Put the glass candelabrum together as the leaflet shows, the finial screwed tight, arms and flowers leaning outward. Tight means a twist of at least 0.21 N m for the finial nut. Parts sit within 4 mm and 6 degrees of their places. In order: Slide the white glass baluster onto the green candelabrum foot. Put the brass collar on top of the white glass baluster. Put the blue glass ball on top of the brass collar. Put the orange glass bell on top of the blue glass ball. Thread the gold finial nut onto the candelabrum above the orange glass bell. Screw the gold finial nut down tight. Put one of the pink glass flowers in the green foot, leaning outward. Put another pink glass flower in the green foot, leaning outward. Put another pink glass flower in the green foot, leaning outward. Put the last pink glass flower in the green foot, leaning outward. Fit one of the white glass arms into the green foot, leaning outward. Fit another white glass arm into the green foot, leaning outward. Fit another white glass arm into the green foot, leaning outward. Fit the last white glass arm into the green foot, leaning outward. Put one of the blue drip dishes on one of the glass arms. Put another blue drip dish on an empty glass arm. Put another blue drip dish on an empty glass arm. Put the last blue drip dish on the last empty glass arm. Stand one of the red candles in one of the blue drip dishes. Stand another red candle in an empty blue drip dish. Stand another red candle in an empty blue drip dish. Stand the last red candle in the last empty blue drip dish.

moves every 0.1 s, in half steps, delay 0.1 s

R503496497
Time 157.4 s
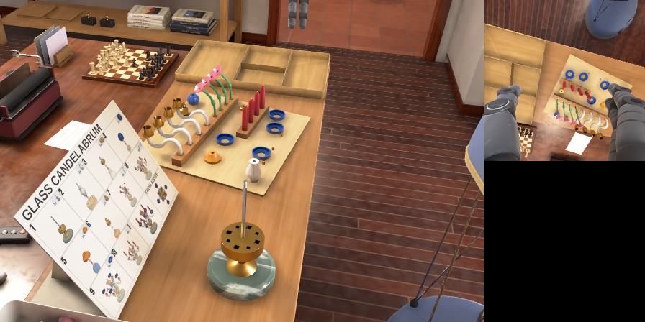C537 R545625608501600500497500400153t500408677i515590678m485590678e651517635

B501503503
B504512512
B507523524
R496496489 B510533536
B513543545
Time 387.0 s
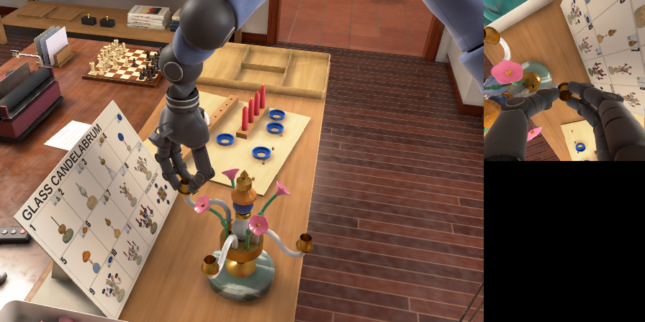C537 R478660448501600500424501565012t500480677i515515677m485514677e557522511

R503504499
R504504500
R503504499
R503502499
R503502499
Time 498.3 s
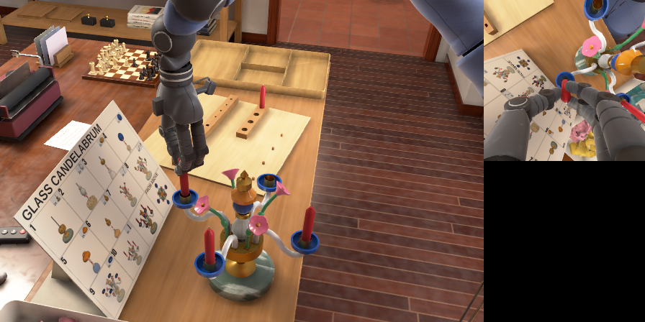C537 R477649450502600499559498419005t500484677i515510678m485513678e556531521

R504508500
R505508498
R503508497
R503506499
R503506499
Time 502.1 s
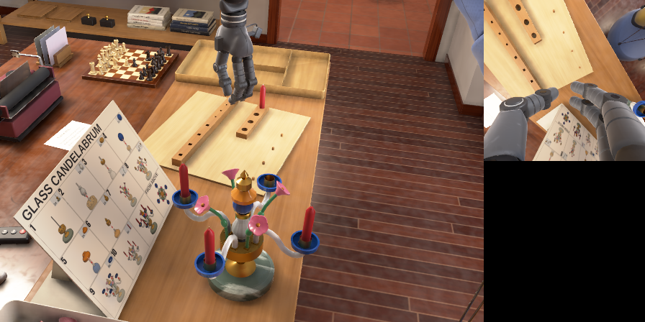C537 R502651531501600498558498419020t500478677i515520678m485521679e605533560

R540522613504500502500
R541522616
R541524616
R540524615
R540526615
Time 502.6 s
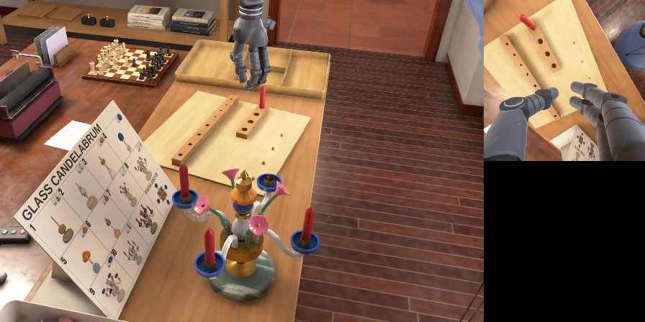C537 R512659563501600498558498419020t500478677i515520678m485521679e618535565

R540526613
R539528611
R534530599504500502500
R530530584
R525528566
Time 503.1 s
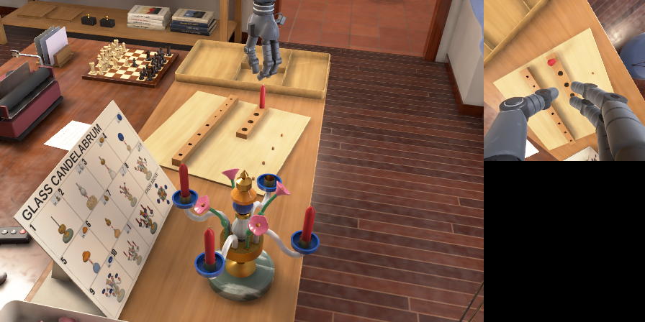C537 R522667595500600499558499419020t500478677i515520678m485521679e623537569

R519528550
R513526530
R507520514
R503512503
hold
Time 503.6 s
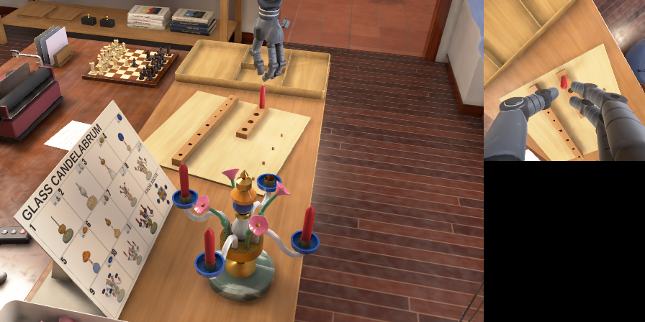C537 R527675607500600499558499419020t500478677i515520678m485521679e623541571

hold
R503496499
hold
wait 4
R499498497
hold
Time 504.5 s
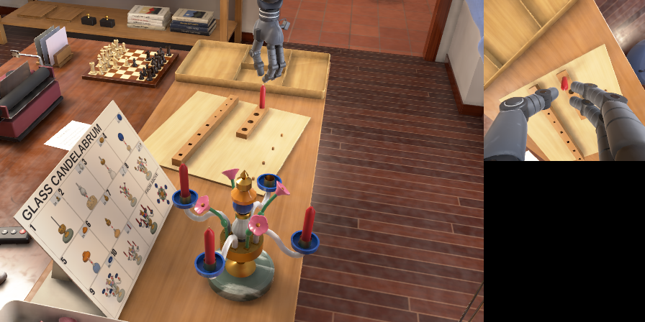C537 R526676608500600500558500419020t500478677i515520678m485521679e623541571

hold
hold
R501508498
R499524497
R498536499
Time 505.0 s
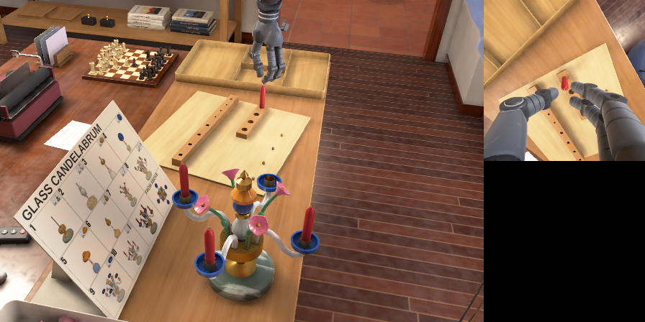C537 R526678607500600500558500419020t500478677i515520678m485521679e622542571

R500540500
R501536498
R501528498
R503522497
R503516497
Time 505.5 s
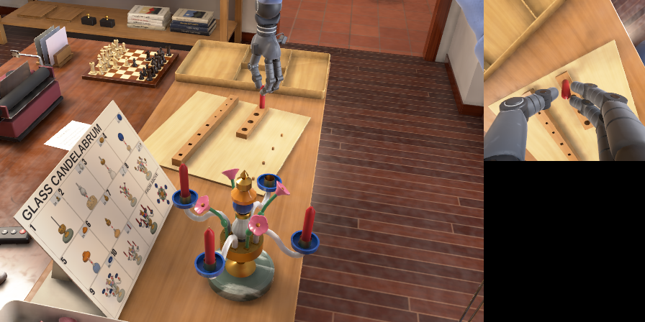C537 R526688608500600500558500419020t500478677i515520678m485521679e619548574

hold
hold
hold
hold
Rt500505500i500496500m500495500
Rt500506500i500495500m500494500
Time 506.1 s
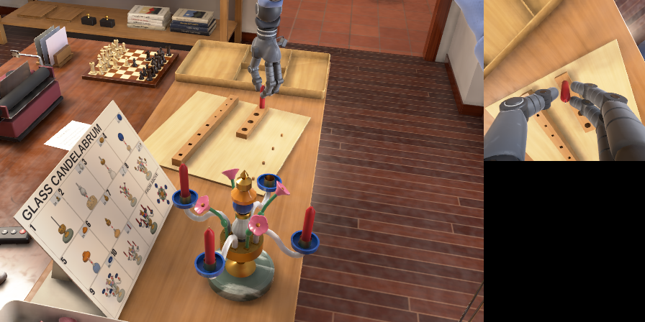C537 R526690607500600500558500419020t500478677i515520678m485520679e619549574

Rt500506500i500495500m500494500
Rt500506500i500495500m500494500
Rt500506499i500495500m500493499
Rt500500499i500495500m500499499
Ri500495500
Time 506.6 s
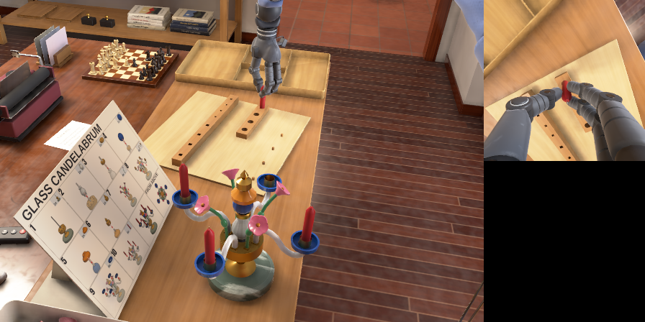C537 R526690607500600500558500419006t500485677i515513678m485514679e619549574

Ri500494500
Rt500504499i500499499m500496499
Rt500506498m500495499
Rm500496499
Rt500504499i500499499
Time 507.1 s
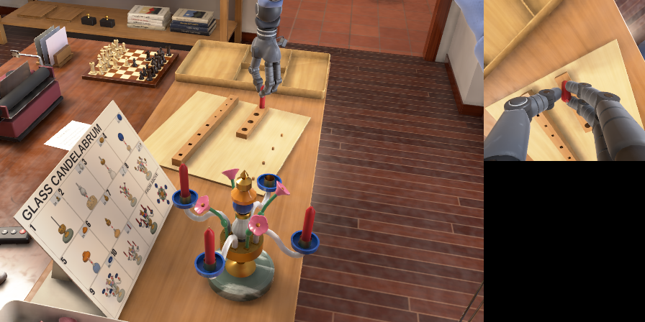C537 R526690607500600500558500419006t500485677i515511678m485514679e619549574

Ri500498499
hold
hold
R503480499
R501464498
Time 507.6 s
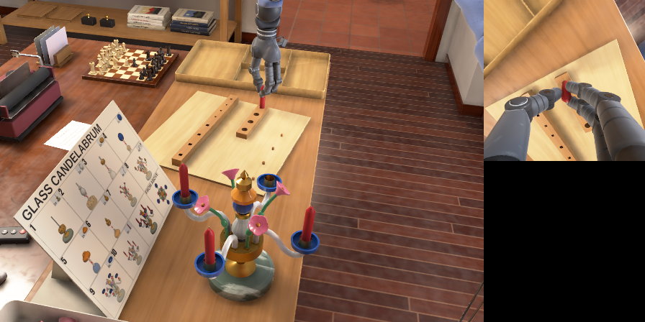C537 R526690607500600500558500419006t500485677i515511678m485514679e619549574

R502452496500502500500
R502448490500506500500
R503446470500514500500
R500448447500522500500
R499448420500528500500
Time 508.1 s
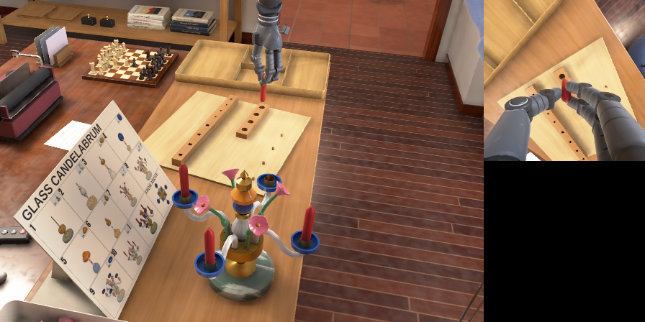C537 R526677603500600500551500414006t500485677i515511678m485514679e623543572

R498450398498532499500t500504499
R499456387498534499500t500505498m500495498
R497460382498534499500
R499464378496534498500i500498499
R499466378496534498500
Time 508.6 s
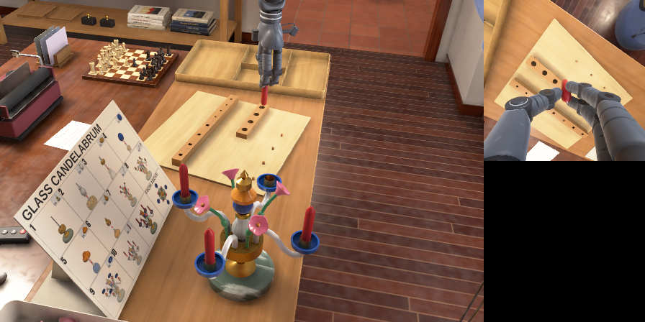C537 R525665574499600501522501403005t500485677i515511678m485514679e630539571

R497468378496532498500
R498468376496532498500
R498468376496532498500
R497468378496532498500
R497468378496532498500
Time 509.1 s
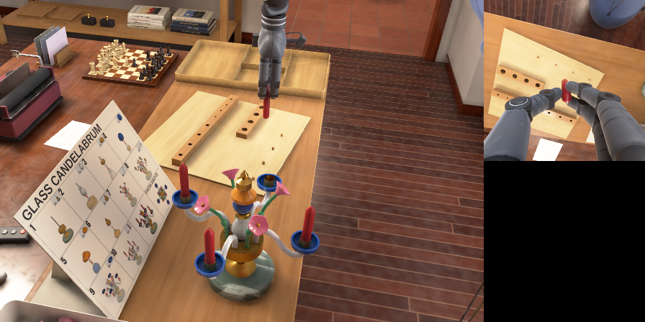C537 R525656540499600500491500400005t500485677i515511678m485514679e628540571

R498468376498532499500
R498468376496532498500
R498468376496532498500
R498470376496532498500
R500470377496532498500e430502479
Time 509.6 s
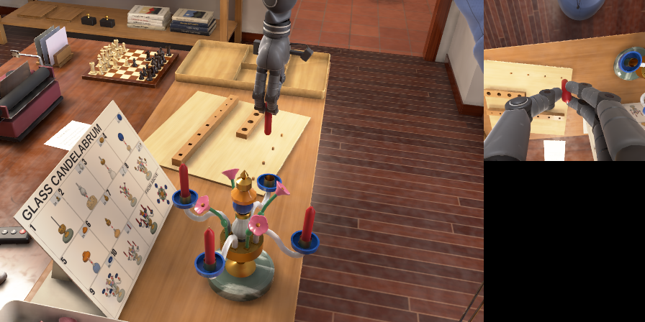C537 R524648506499600501461500408005t500485677i515511678m485514679e614542569

R499474383496532498500e434492472
R500476390496530500500e441484466
R499482401496526500500e460448449
R500488410496524498500e479414426
R501494421496520500500e482436439
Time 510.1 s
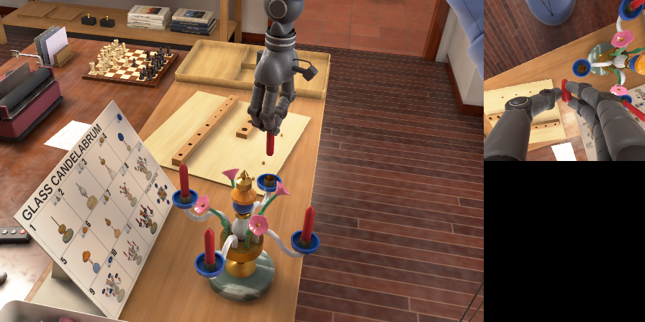C537 R523642477499600501437500423005t500485677i515511678m485514679e598533557

R501502436496516500500e475480469
R499512464496510500500
R499516484
R502508492t500504499i500498500
Rt500503499i500499500m500496499
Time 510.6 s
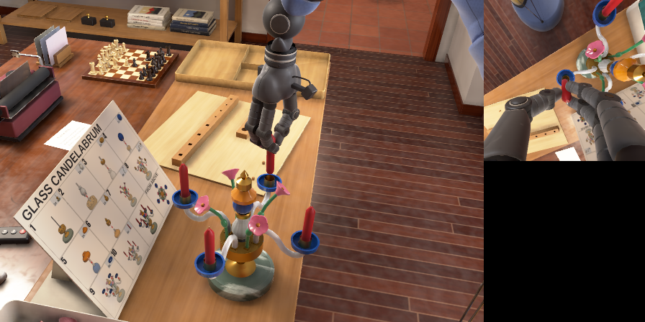C537 R523645465500600500429500430005t500485677i515511678m485514679e592524546

hold
hold
hold
hold
R503498499500502500500
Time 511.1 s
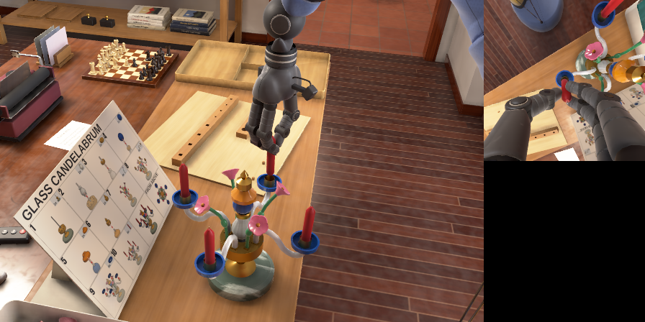C537 R523645465500600499429499430006t500485677i515511678m485514679e591524546

hold
hold
hold
R504500500498500504500
R507504499497500505500
R507508499497500505500
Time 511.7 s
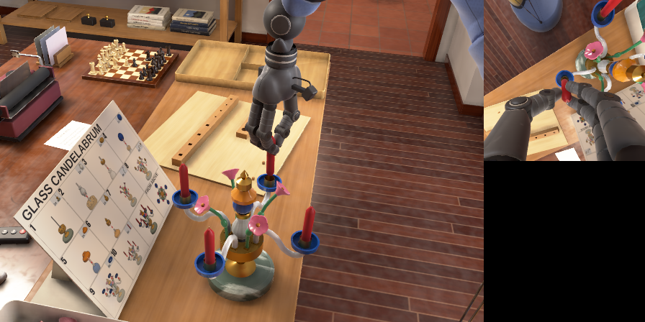C537 R523645465499600498428498430006t500485677i515511678m485514679e592525548

R506508501499500506500
R504508500
R503508499499500502500
R503508499
R503508499
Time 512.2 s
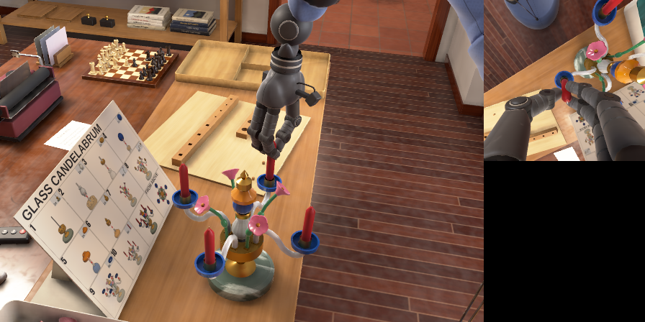C537 R524648465495600497429494430006t500485677i515511678m485514679e592528551

R503508499
R503508499
R503506497
R503506497
R503508499
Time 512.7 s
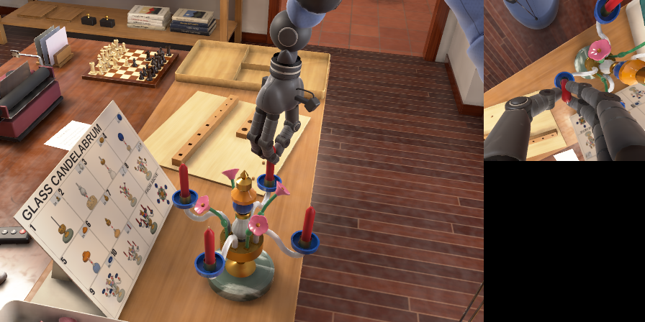C537 R524651465495600497429494430006t500485677i515511678m485514679e591530551

R503508499
hold
hold
hold
R503498499
Rt500501500m500498500
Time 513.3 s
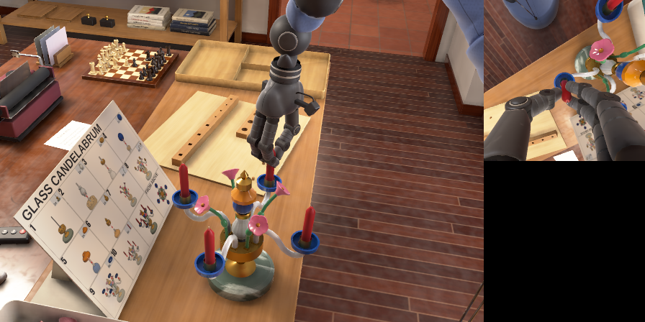C537 R524653465495600497429494430006t500485677i515511678m485514679e590531551

Rt500499500i500501500m500501500
Rt500498500i500502500m500502500
Rt500497500i500504500m500503500
Rt500497500i500504500m500503500
Rm500503500
Ri500502500m500501499
R503494499t500497499i500504500m500503499
R504480500t500489499i500512500m500510499
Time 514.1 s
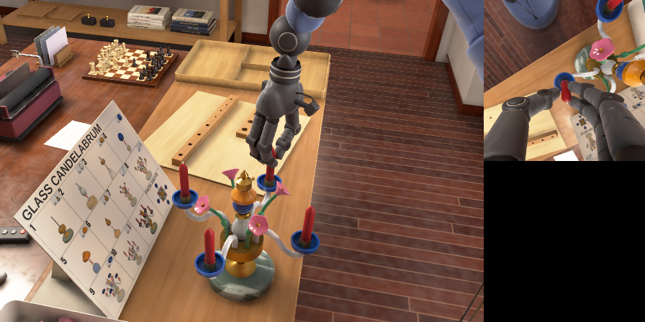C537 R524653465495600497429494430014t500481677i515516678m485518679e590531551

R506460501t500481500i500520500m500518500
R508436502t500476500i500525500m500524500
R514420504t500482500i500520500m500519500
R537418515
R562426528i500505500e584486523
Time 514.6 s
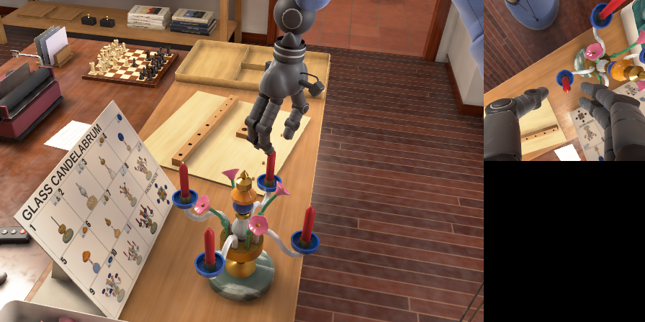C537 R525641466495600497429494430062t500457677i515541678m485541678e598526552

R575438534e602478518
R580448537e606484518
R582454538e601500524
R581460539
R577468538
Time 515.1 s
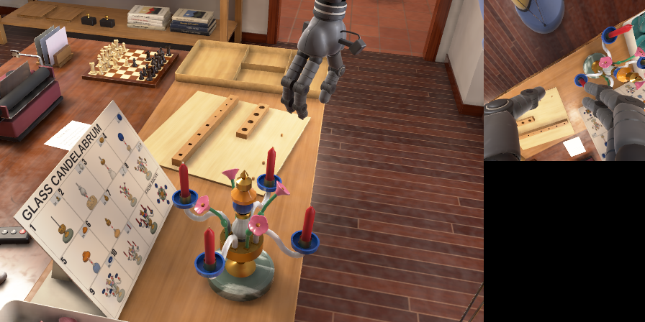C537 R544624475494600496429493430070t500453676i515545678m485545678e626523558

R569482532
R555496523
R534508513
R515512505
R504508500
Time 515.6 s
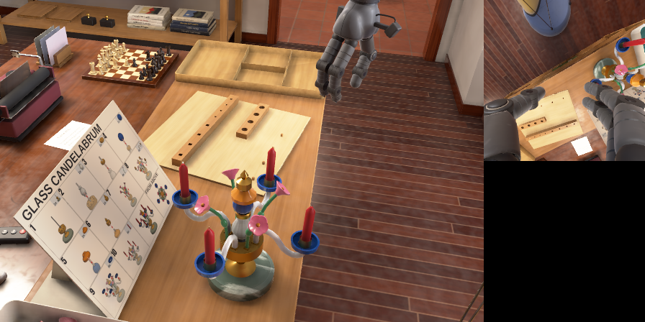C537 R560621484494600496429493430070t500453676i515545678m485545678e645528564

hold
hold
hold
hold
hold
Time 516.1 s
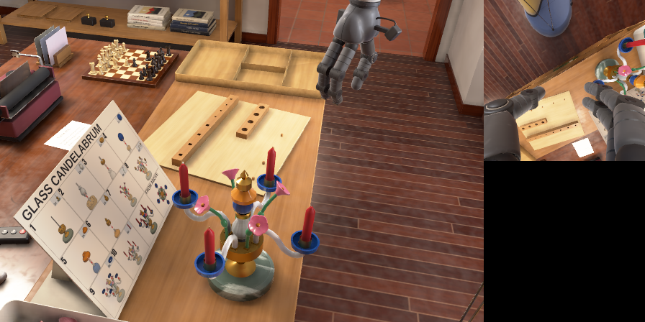C537 R561622484495600497429494430070t500453676i515545678m485545678e645528565

hold
hold
hold
hold
hold
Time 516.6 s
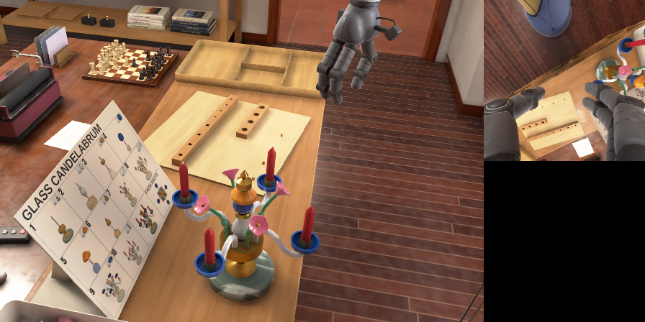C537 R561622484495600497429494430070t500453676i515545678m485545678e645528565

hold
hold
hold
hold
hold
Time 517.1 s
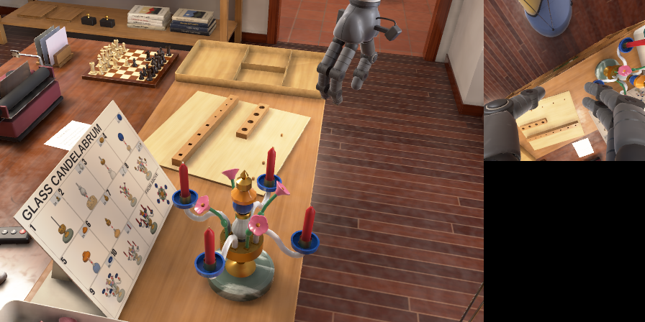C537 R561622484495600497429494430070t500453676i515545678m485545678e645528565

done
